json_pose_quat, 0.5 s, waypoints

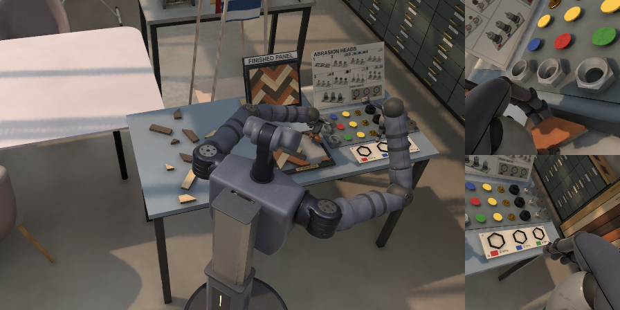R 572 -255 361, 0 0 -100, 100 0 0, 96, tips 15 -12 123, 21 106 124, 4 106 125, -13 107 122, -28 104 102. L 737 48 48, 0 0 -100, -100 -7 0, 30, tips 15 -22 124, 24 -67 125, 7 -68 125, -10 -43 56, -22 -42 51. Base. Camera -859 -386 1530, 61 34 -72, 52 -85 5
{"right": {"position": [0.572, -0.255, 0.361], "rotation": [0.000, 0.707, 0.707, -0.001], "gripper": 0.096, "thumb": [0.015, -0.012, 0.123], "index": [0.021, 0.106, 0.124], "middle": [0.004, 0.106, 0.125], "ring": [-0.013, 0.107, 0.122], "little": [-0.028, 0.104, 0.102]}, "left": {"position": [0.737, 0.048, 0.048], "rotation": [0.000, -0.733, 0.681, 0.002], "gripper": 0.030, "thumb": [0.015, -0.022, 0.124], "index": [0.024, -0.067, 0.125], "middle": [0.007, -0.068, 0.125], "ring": [-0.010, -0.043, 0.056], "little": [-0.022, -0.042, 0.051]}, "base": [0.000, 0.000, 0.000]}

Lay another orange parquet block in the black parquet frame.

{"right": {"position": [0.572, -0.254, 0.361]}, "left": {"position": [0.738, 0.049, 0.044], "rotation": [0.001, -0.736, 0.677, 0.001], "gripper": 0.016, "thumb": [0.017, -0.040, 0.120], "index": [0.023, -0.058, 0.124], "middle": [0.006, -0.060, 0.123], "ring": [-0.011, -0.043, 0.056], "little": [-0.021, -0.041, 0.051]}}
